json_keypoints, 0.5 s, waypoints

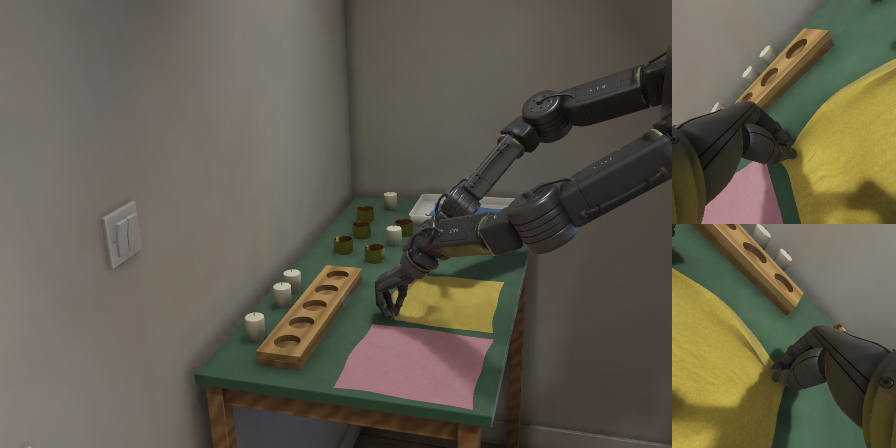R 628 -84 13, 2 0 -100, 100 0 2, 0, tips 13 33 105, 18 42 105, 6 42 105, -11 39 102, -24 40 92. L 638 110 14, 1 0 -100, -100 1 -1, 0, tips 12 -31 106, 18 -42 105, 2 -41 107, -11 -38 102, -23 -40 92. Base. Camera 262 1504 749, 31 -88 -35, -95 -32 -5
{"right": {"points": [626.2, -83.3, 133.0, 618.4, -83.8, 12.8, 638.4, -83.8, 13.2], "thumb": [12.7, 32.5, 104.6], "index": [18.5, 41.7, 105.4], "middle": [5.5, 42.0, 105.1], "ring": [-10.8, 38.7, 101.8], "little": [-23.6, 39.5, 91.8]}, "left": {"points": [636.9, 109.9, 133.9, 628.1, 109.8, 13.8, 648.1, 109.7, 14.0], "thumb": [12.5, -31.2, 105.5], "index": [18.2, -41.8, 105.4], "middle": [2.5, -41.0, 106.8], "ring": [-10.5, -38.0, 101.8], "little": [-23.3, -40.1, 91.8]}, "base": [0.0, 0.0, 0.000]}

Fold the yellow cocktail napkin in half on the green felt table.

{"right": {"points": [593.7, -81.6, 160.7, 593.0, -82.2, 40.3, 612.9, -82.2, 41.8], "thumb": [17.3, 65.4, 86.9], "index": [15.2, 23.7, 96.1], "middle": [4.3, 32.6, 100.0], "ring": [-10.8, 39.0, 102.2], "little": [-23.4, 40.3, 91.8]}, "left": {"points": [602.3, 111.1, 160.6, 600.8, 111.2, 40.2, 620.7, 111.2, 41.6], "thumb": [17.2, -67.5, 85.6], "index": [15.1, -22.4, 95.6], "middle": [4.7, -28.7, 99.9], "ring": [-10.5, -38.4, 101.7], "little": [-23.1, -40.4, 91.8]}}
